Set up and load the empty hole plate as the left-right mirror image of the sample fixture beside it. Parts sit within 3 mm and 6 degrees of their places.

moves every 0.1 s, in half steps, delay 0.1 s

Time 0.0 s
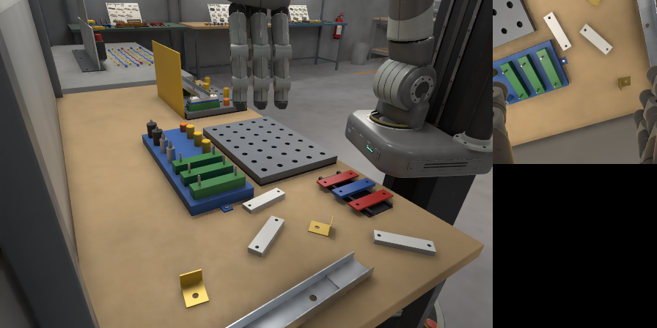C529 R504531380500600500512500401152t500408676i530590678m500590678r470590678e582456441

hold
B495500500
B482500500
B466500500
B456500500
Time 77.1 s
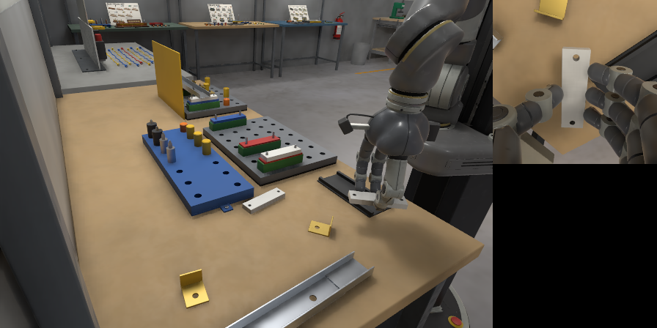C529 R567583378501600503513497599025t500474675i530523678m500523678r470523678e616455438

R436488583502478500500
R436490581500478500500
R436492581500478500500
R436492583502478500500
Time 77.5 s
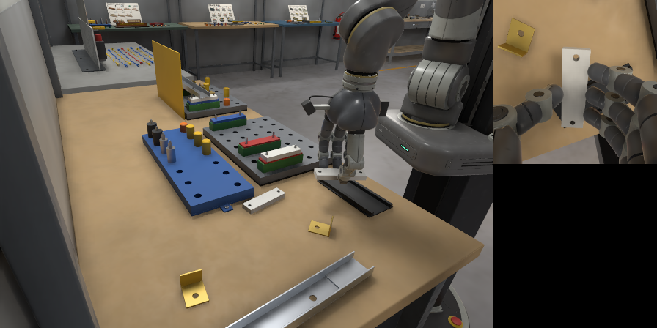C529 R553580396500600502496498600025t500474675i530523678m500523678r470523678e616454444

R436492583502478500500
R436492581502478500500
R438492581502478500500
R438490583501478502500
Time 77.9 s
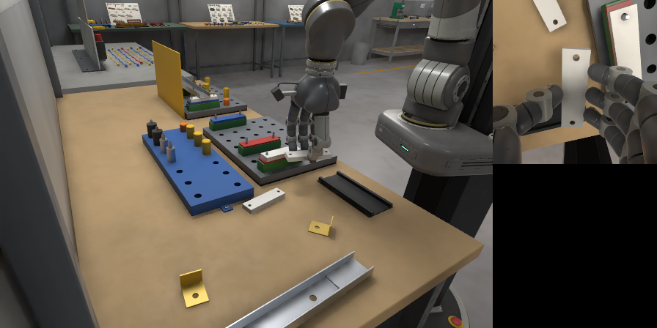C529 R539579415500600503478497598025t500474675i530523678m500523678r470523678e613454447

R438488583500478502500
R437488579500478500500
R437492579502478500500
R439496578502480500500
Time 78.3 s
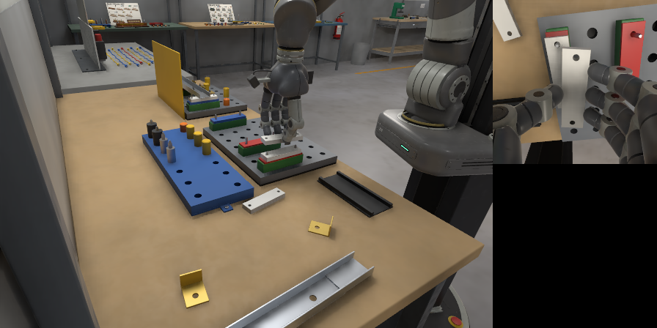C529 R525576433499600502462498592025t500474675i530523678m500523678r470523678e607455448

R453508563502484500500
R467520541500490502500
R483514518500494502500
R497504505
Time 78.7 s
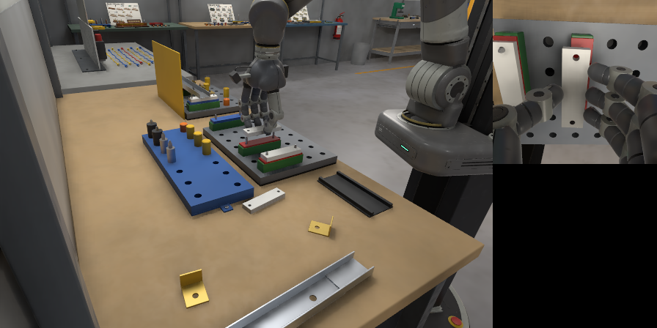C529 R514578447499600502450498587025t500474675i530523678m500523678r470523678e599458449

hold
hold
R500502502498502500500
R500506506497502497500
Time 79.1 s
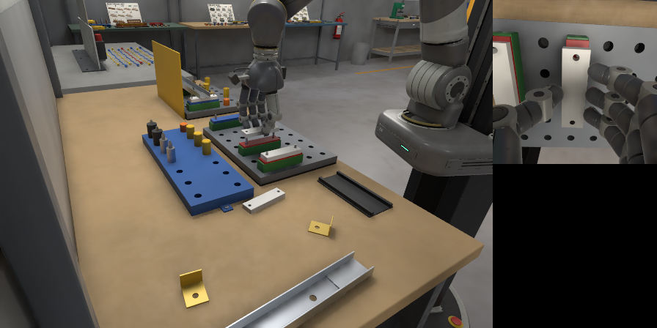C529 R513578448499600502449497586025t500474675i530523678m500523678r470523678e598458449

R500510506
R500514502
R500510500
R500504500
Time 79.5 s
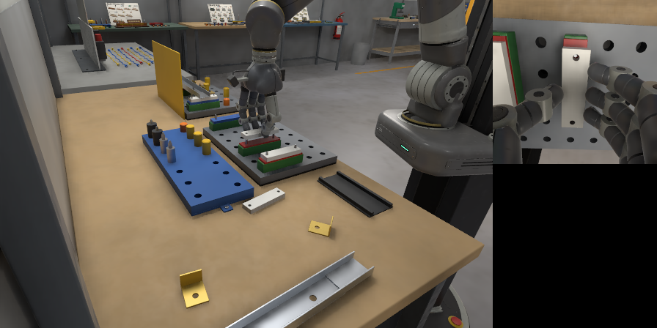C529 R513581449500600501450499587025t500474675i530523678m500523678r470523678e597459449

hold
hold
R500506500
R500514500
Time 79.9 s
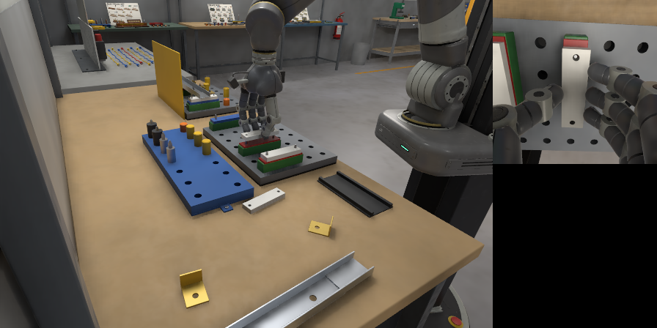C529 R513581449500600501450499587025t500474675i530523678m500523678r470523678e596459449

R500518500
R502516500
R502510500
hold
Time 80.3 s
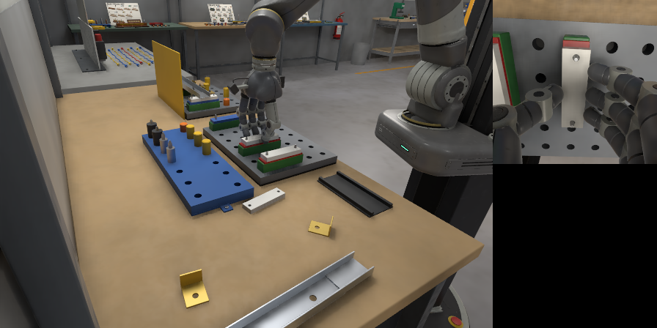C529 R513585449500600501450499587025t500474675i530523678m500523678r470523678e594459449

hold
Rt500507498i500496499m500496499r500496499
Rt500502500i500499500m500499500r500499500
Rt500499500i500501500m500501500r500501500
Rt500498500i500502500m500502500r500502500
Rt500497500i500503500m500503500r500503500
Rt500496500i500504500m500504500r500504500
Rt500492500i500508500m500508500r500508500
Rt500494500
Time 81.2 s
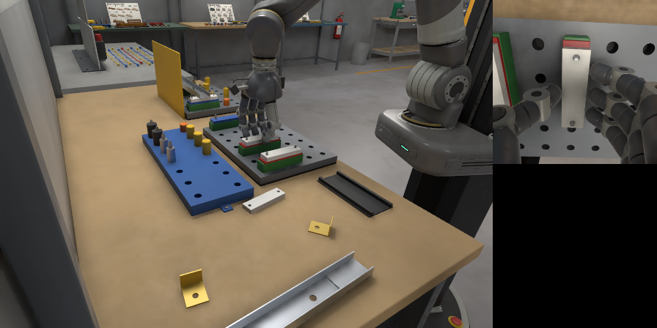C529 R513585449500600501450499587032t500471676i530526678m500526678r470526678e594459449

hold
hold
R498496500
R500474494500496500500
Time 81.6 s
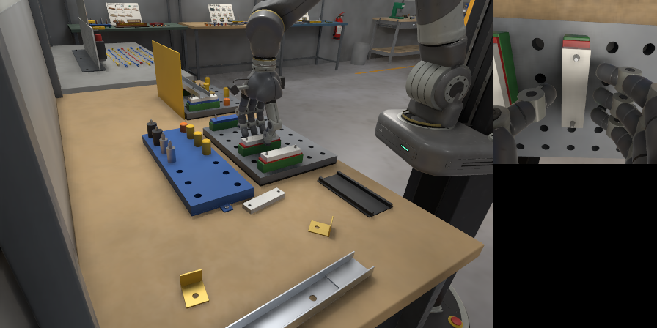C529 R513585449500600501450499587044t500465676i530533678m500533678r470533678e594459449

R501452488500490500500
R503458480500470500500
R505476472500450500500
R503488470500442500500
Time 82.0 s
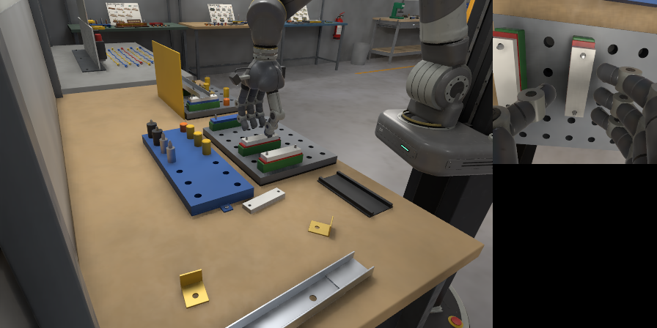C529 R514578446499600501440499580044t500465676i530533678m500533678r470533678e598458450

R506492468500442498500
R503496470500442500500
R500498467500442500500
R502500468500442500500
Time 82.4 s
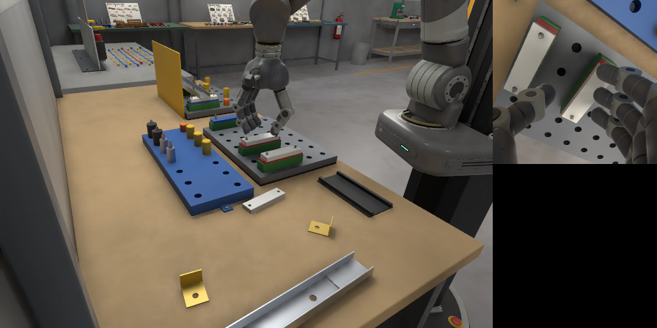C529 R515576439499600501411499546044t500465676i530533678m500533678r470533678e600457450

R502504468500442500500
R502504468500444500500
R500504467500442500500
R500504467500442500500
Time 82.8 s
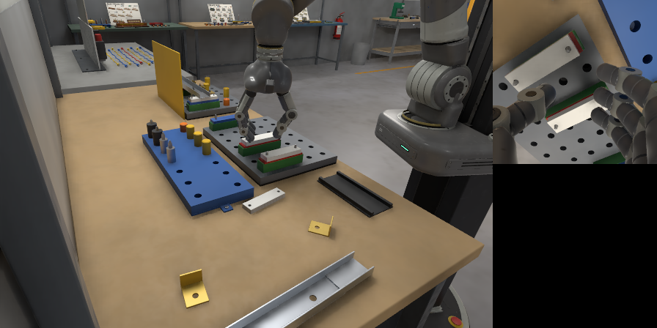C529 R515576432499600501400499502044t500465676i530533678m500533678r470533678e599458449

R502504468500442500500
R501504469498442501500
R501504469498442501500
R501502469500444500500
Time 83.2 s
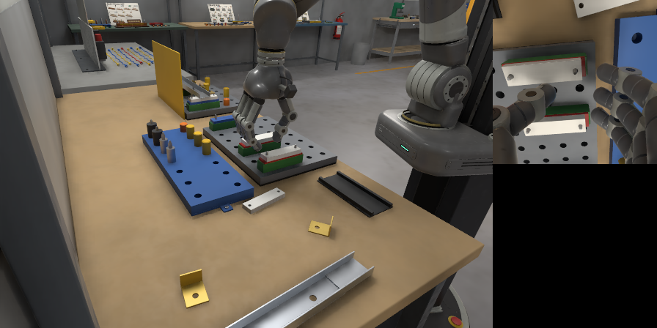C529 R515577425498600500410498457044t500465676i530533678m500533678r470533678e598458448

R501502469500444500500
R502502468500442500500
R500504467500442500500
R500504467498442500500
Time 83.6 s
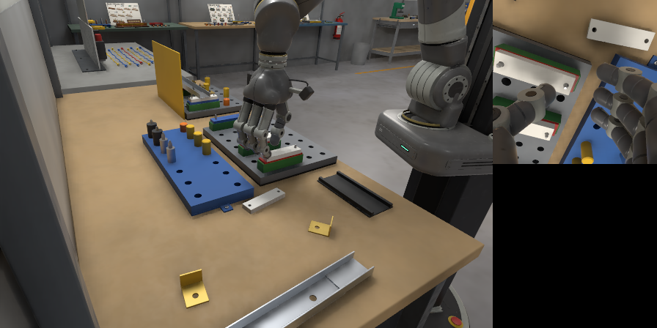C529 R515578418498600499438498422044t500465676i530533678m500533678r470533678e596459448

R500504467498442500500
R501504469500442500500
R501506469500442500500
R502508468498444500500
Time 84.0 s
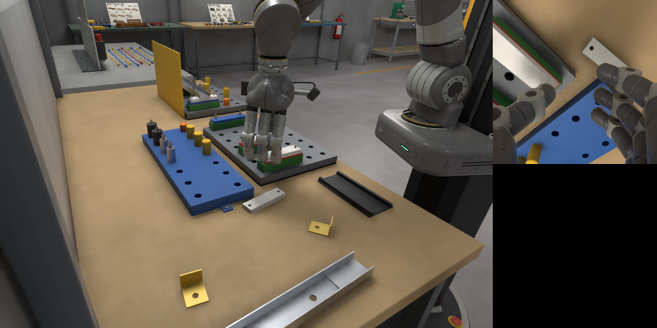C529 R515578411499600498473498404044t500465676i530533678m500533678r470533678e593460447

R504508468498444500500
R504510468498442500500
R501512469500442502500
R500516473500442502500
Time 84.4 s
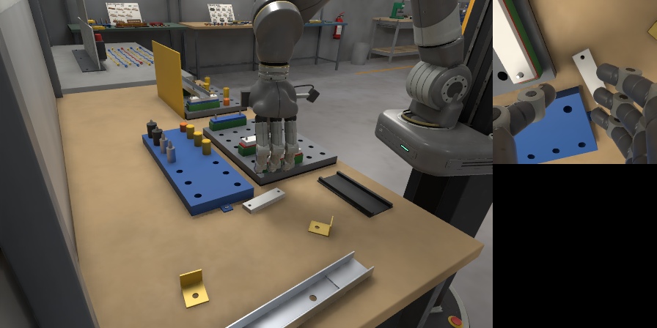C529 R516580403501600497524497403044t500465676i530533678m500533678r470533678e590462447

R504522476498446500500
R503542480500460500500
R500556484500474500500
R501538488
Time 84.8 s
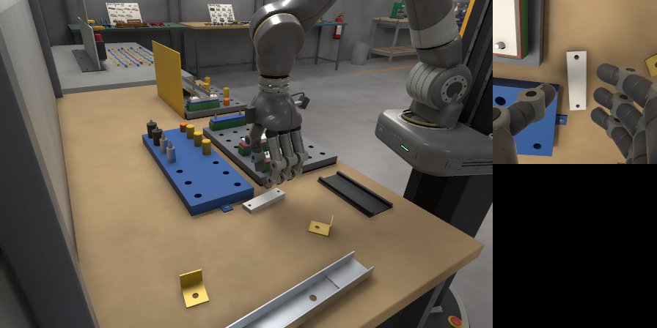C529 R516587397502600498560497420044t500465676i530533678m500533678r470533678e584465446

R501512496
hold
R500500502500500500500
hold
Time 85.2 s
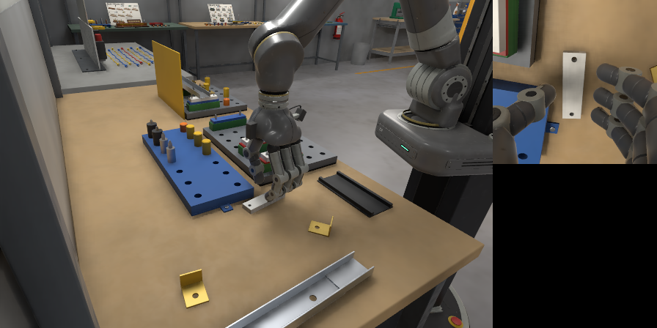C529 R516592396502600497564497423044t500465676i530533678m500533678r470533678e581466445

R500502500
R502518500
R502536500
R500538502
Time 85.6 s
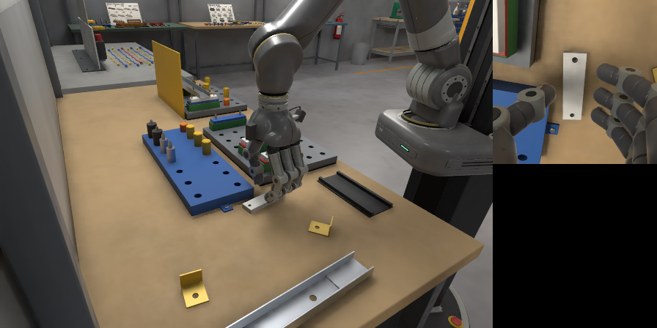C529 R516593396502600498564497423044t500465676i530533678m500533678r470533678e580467445

R500532502
R500518502
hold
hold
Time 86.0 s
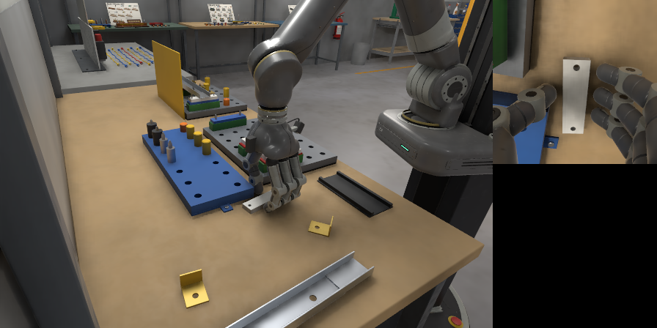C529 R516599396502600498564497423043t500466675i530533678m500533678r470533678e577469444

R502506500t500503501i500496500m500496500r500496500
R504506501t500510501i500488500m500488500r500488500
Rt500511501
Rt500503499i500499499m500499499r500499499
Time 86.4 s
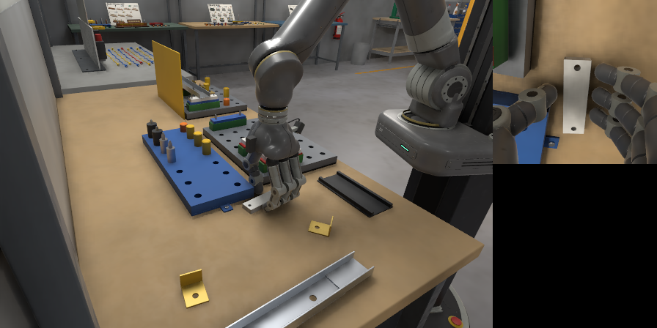C529 R516599397501600498564498423038t500467676i530529678m500529678r470529678e578469444

Rt500508498i500497499m500497499r500497499
Rt500511496i500496498m500495498r500496498
Rt500512497i500494499r500494499
R502500499
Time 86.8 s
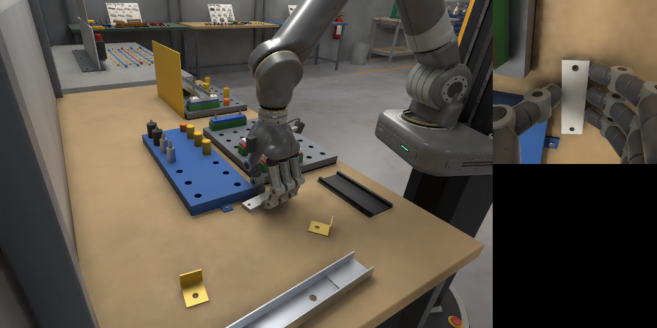C529 R516599397501600498564498423027t500473675i530524677m500524678r470524677e578469444

R502470499
R499436504
R493420521498510500500
R489426534498522500500
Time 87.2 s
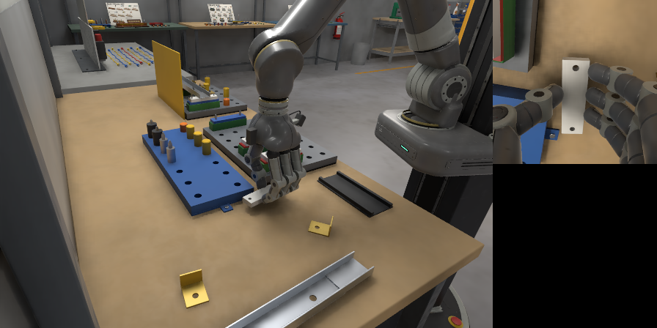C529 R517593397502600498564497423025t500475675i530523678m500523677r470523678e581466445

R485444544500540500500
R483460549500554498500
R482472555500560498500
R480480557500560500500
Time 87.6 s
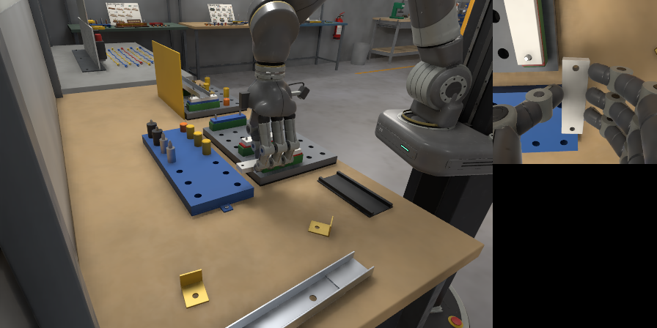C529 R514579406501600497539497408025t500475675i530523678m500523677r470523678e589462449

R482484557500560500500
R482488557500560498500
R481492559502560499500
R481496561502560500500
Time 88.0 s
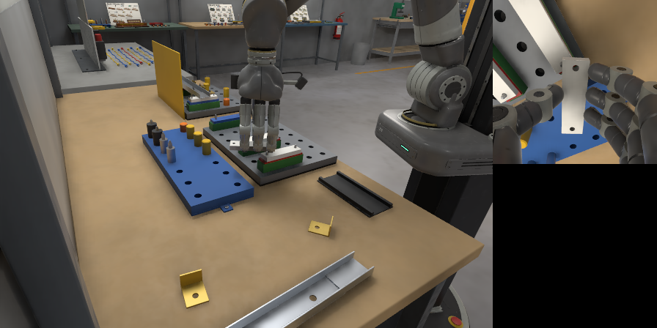C529 R509576419500600496492496400025t500475675i530523678m500523677r470523678e592460451

R481496559500560500500
R481498559500558500500
R479500559502558500500
R481500559502560500500
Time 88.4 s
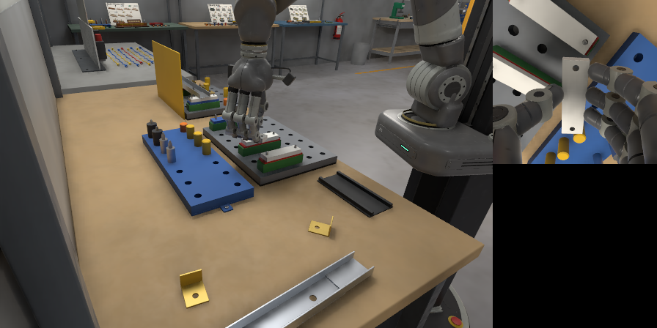C529 R505575432499600497448497415025t500475675i530523678m500523677r470523678e592460453

R481500559500560502500
R481502559500558502500
R482502557500558500500
R482502557500560500500
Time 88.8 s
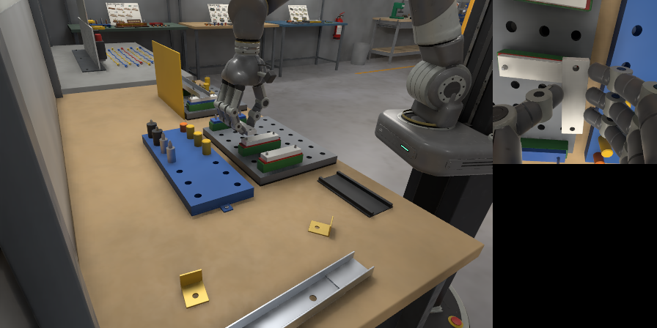C529 R501575446497600498415496447025t500475675i530523678m500523677r470523678e590461454

R481502559502560500500
R481500559502560500500
R480498557500560500500
R481498559500560500500
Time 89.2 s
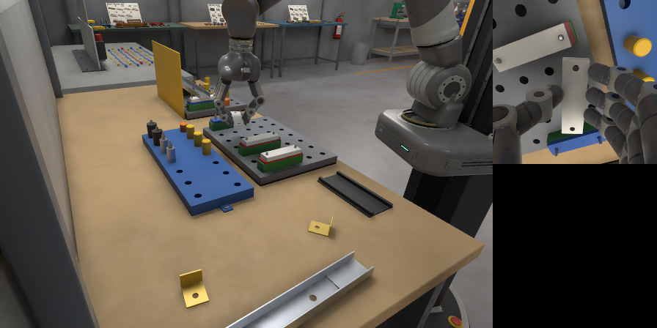C529 R497576457497600500401497486025t500475675i530523678m500523677r470523678e587463455

R479498561502558500500
R479498559502558500500
R479498559500560502500
R479500561500560502500
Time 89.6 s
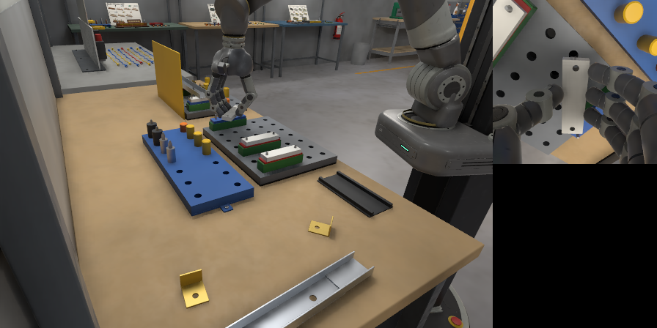C529 R492575471497600502405497533025t500475675i530523678m500523677r470523678e582465456

R481500561500558500500
R482504555500558500500
R484514548502550500500
R489524536502536500500
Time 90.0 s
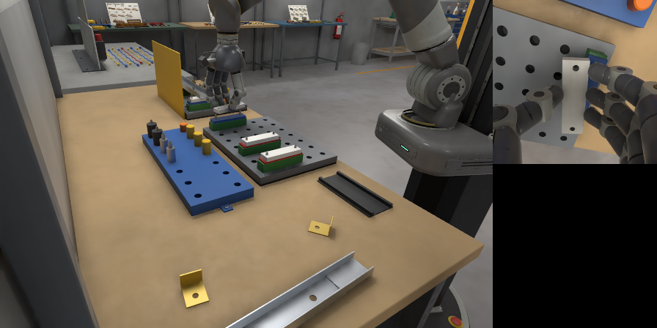C529 R487575485498600502435497576025t500475675i530523678m500523677r470523678e576469458

R495518519501520502500
hold
hold
R499500498
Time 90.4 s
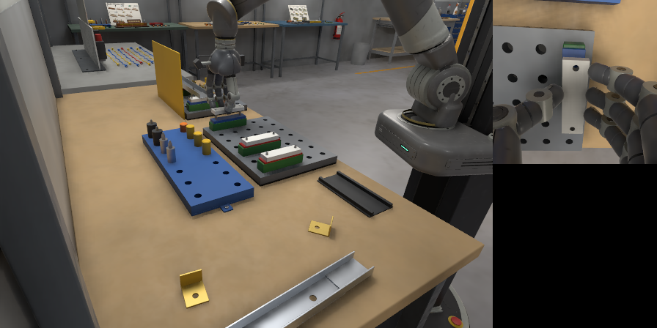C529 R486579490498600503450496586025t500475675i530523678m500523677r470523678e573471458

hold
R500502500499500498500
R502504500
R500512500499500498500
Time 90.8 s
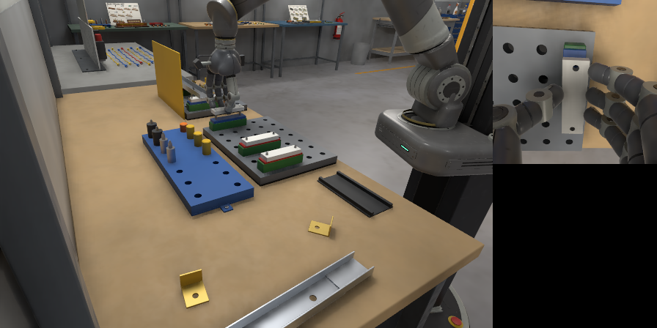C529 R486579490499600503449497586025t500475675i530523678m500523677r470523678e572472458

R500516498
hold
R502502500
hold
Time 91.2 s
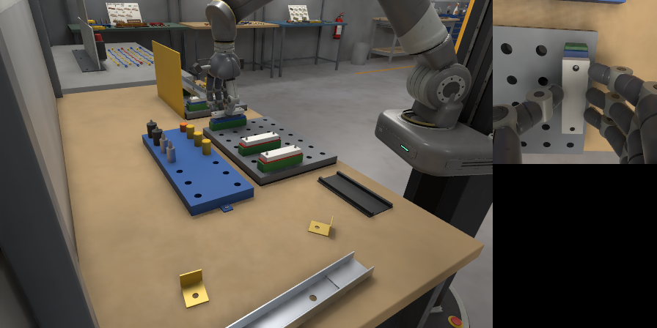C529 R486582490500600502449498586025t500475675i530523678m500523677r470523678e571473458

hold
R500510500
R500518500
R500514500
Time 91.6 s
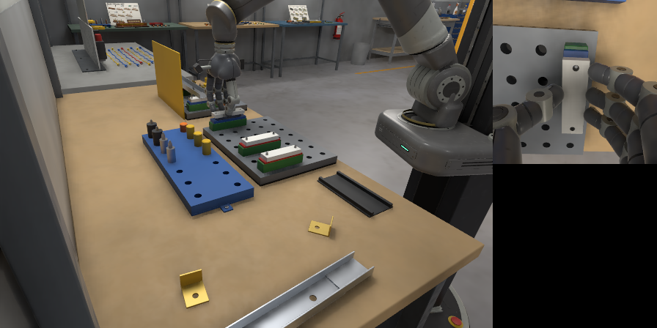C529 R486582490500600502449498586025t500475675i530523678m500523677r470523678e571473458

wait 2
R500502500t500504499i500497499m500498500r500497499
Rt500499500i500499500m500499500r500499500
Rt500498500i500502500m500501500r500502500
Rt500497500i500503500m500503500r500503500
Rt500497500i500504500m500504500r500504500
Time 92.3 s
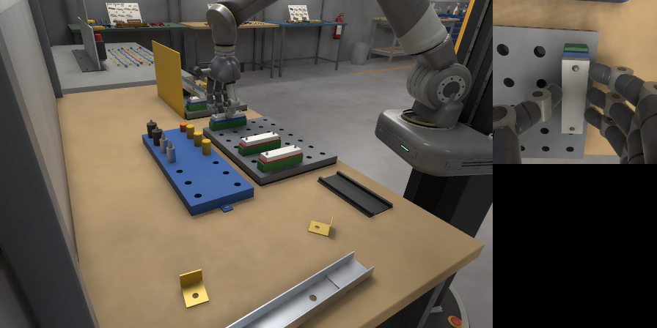C529 R486584490500600502449498586028t500473675i530524678m500524678r470524678e570473459

Rt500493500i500508500m500508500r500508500
hold
hold
hold
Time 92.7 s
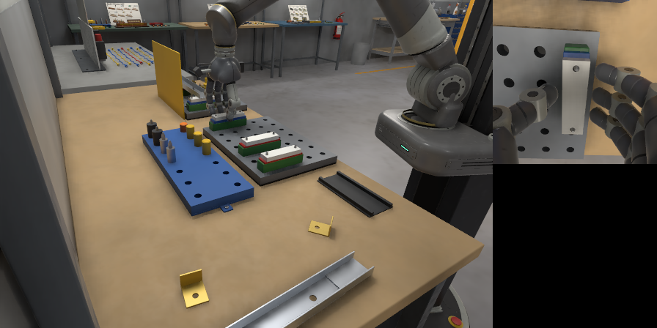C529 R486584490500600502449498586041t500467675i530532678m500531678r470532678e570473458

Rm500501500
R493488494t500499500
R482470483
R464460464
R443464447
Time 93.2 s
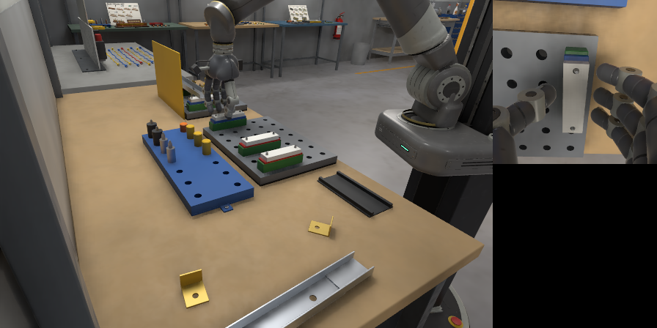C529 R484581489500600502449498586044t500465675i530533678m500533678r470533678e570473458

R448478452
R475492475
hold
hold
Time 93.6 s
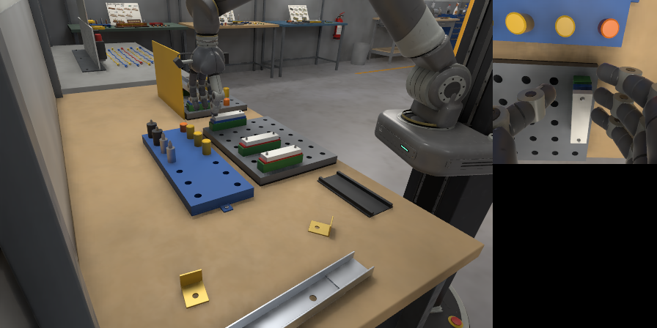C529 R475576479500600503449498586044t500465675i530533678m500533678r470533678e566477455

hold
Rt500497501i500505502m500503501r500505502
Rt500483505i500523504m500517504r500523504
Rt500462506i500556499m500536505r500556499
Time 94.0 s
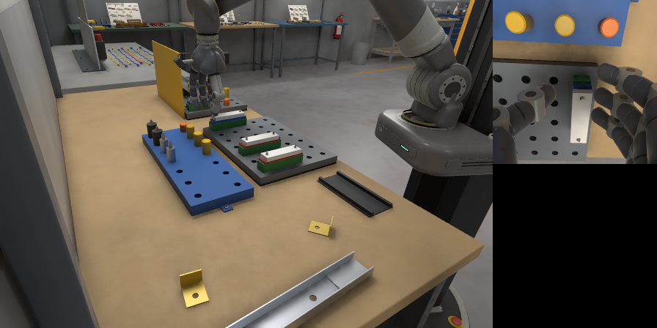C529 R475576480500600502449498586045t500465676i530534678m500533678r470534678e566477455

Rt500450500i500571487m500548500r500571487
Rt500458496i500560480m500537497r500559480
R500498500i500538479m500524495r500533483
Rr500516489
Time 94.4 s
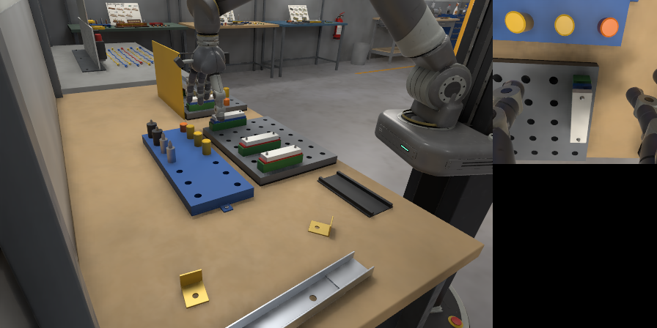C529 R475576480500600502449498586138t500419680i530605671m500580681r470604671e566477455

Rt500494497i500510492r500510493
Rt500497498m500501499r500507494
R495502495500506500500t500507499m500492500r500504496
R483502485500518500500t500512500m500488500
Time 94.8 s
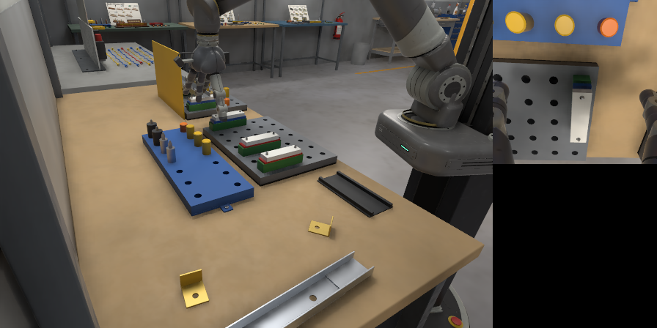C529 R475576480500600502449498586152t500408676i530624657m500590678r470624658e566477455

R475504477500526500500t500511500m500489500
R474506473500526500500t500509499m500490499
R475504475501526502500t500507499m500490499
R475506477501526502500t500507499m500490499
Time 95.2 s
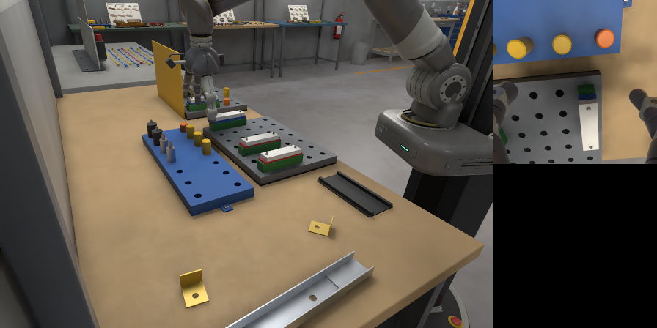C529 R470576475500600502465498594132t500421676i530625657m500576679r470619662e563480452

R475506477502526500500t500506500m500489500
R475506477502526500500t500507500m500488500
R473506475500526502500t500508500m500487500
R473506475500526502500t500509500m500488500
